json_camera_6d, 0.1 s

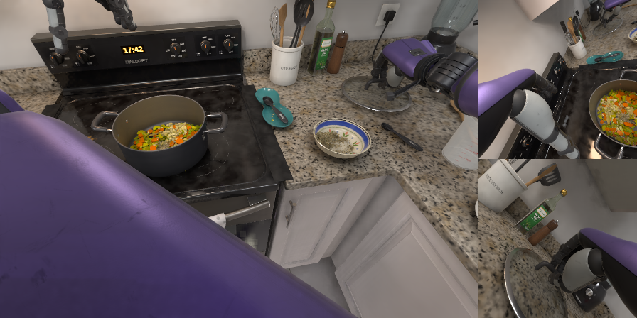R 556 -309 933, 19 16 97, -16 -97 19, 7, tips 26 64 217, 42 97 219, 12 99 219, -17 71 106, -37 70 95. L -378 -339 639, 0 68 73, -57 60 -56, 168, tips 26 19 216, 37 -182 218, 7 -183 219, -22 -184 213, -49 -181 180. Camera 544, -1 -68 -73
{"right": {"position": [0.556, -0.309, 0.933], "rotation": [-0.968, 0.194, 0.157, -0.163, -0.968, 0.189], "gripper": 0.007, "thumb": [0.026, 0.064, 0.217], "index": [0.042, 0.097, 0.219], "middle": [0.012, 0.099, 0.219], "ring": [-0.017, 0.071, 0.106], "little": [-0.037, 0.070, 0.095]}, "left": {"position": [-0.378, -0.339, 0.639], "rotation": [0.819, 0.416, -0.395, -0.574, 0.600, -0.558], "gripper": 0.168, "thumb": [0.026, 0.019, 0.216], "index": [0.037, -0.182, 0.218], "middle": [0.007, -0.183, 0.219], "ring": [-0.022, -0.184, 0.213], "little": [-0.049, -0.181, 0.180]}}

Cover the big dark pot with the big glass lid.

{"right": {"position": [0.543, -0.325, 0.901], "rotation": [-0.969, 0.194, 0.151, -0.164, -0.968, 0.189], "gripper": 0.000, "thumb": [0.030, 0.094, 0.206], "index": [0.039, 0.083, 0.213], "middle": [0.010, 0.084, 0.212], "ring": [-0.018, 0.072, 0.101], "little": [-0.037, 0.071, 0.091]}, "left": {"position": [-0.378, -0.338, 0.638], "rotation": [0.819, 0.416, -0.394, -0.573, 0.600, -0.557], "gripper": 0.168, "thumb": [0.026, 0.018, 0.216], "index": [0.037, -0.182, 0.218], "middle": [0.007, -0.183, 0.219], "ring": [-0.022, -0.184, 0.213], "little": [-0.049, -0.181, 0.180]}}
